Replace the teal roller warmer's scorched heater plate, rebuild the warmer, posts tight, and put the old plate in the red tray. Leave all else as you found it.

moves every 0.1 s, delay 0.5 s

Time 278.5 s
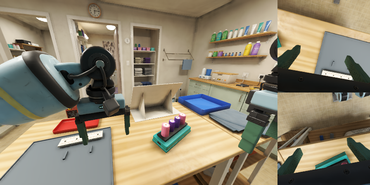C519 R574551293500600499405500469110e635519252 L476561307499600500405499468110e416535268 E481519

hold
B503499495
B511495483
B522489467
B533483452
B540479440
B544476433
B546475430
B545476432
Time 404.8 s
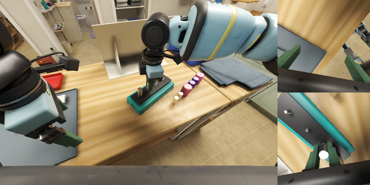C551 R512580318501600500525500403019e584525291 L453565271500600499566499425110e377515265 E500551

R500500500500444500500
R500501500500443500500e499505501
R500500500500447500500
R500498500500467500500
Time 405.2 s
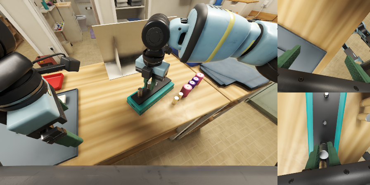C551 R512580318500600500589500454019e585529291 L453566271500600499566499425110e377515265 E500551

R500497500500488500500
hold
hold
hold
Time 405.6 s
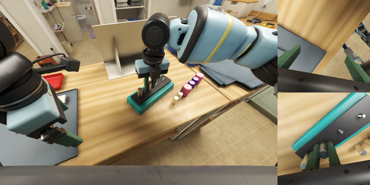C551 R512580318500600500590500544019e584531292 L453566271500600499566499425110e377515265 E500551

R499495500
R500491499
R504488497500505500500
R510488493500512500500
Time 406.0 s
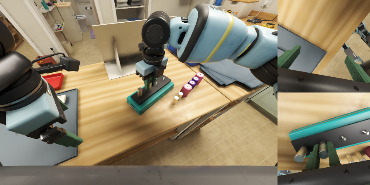C551 R512579318500600500580500560019e584531292 L453566271500600499566499425110e377515265 E500551

R521491488500525500500e523491491
R531497483500536500500e533493487
R534502480500541500500e537495484
R532505479500542500500e533497484
R526510482499542500500e528502486
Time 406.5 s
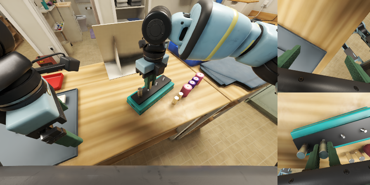C551 R513575317500600500583500556019e586529291 L453566271500600499566499425110e377515265 E500551

R521517486499542500500e521505489
R516527490499542500500e517510492
R513533493500540500500e513511494
R509533495500533500500
